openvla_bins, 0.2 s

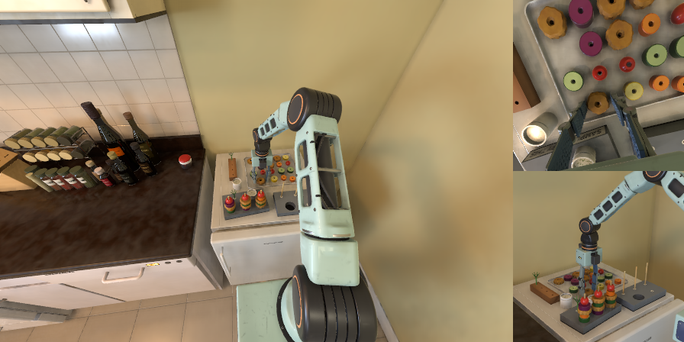R 24 42 918, 0 69 72, 99 -8 8, 55. Base. Camera 718, 0 -70 -72

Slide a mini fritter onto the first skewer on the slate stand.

128 128 129 128 128 128 102 128 128 128
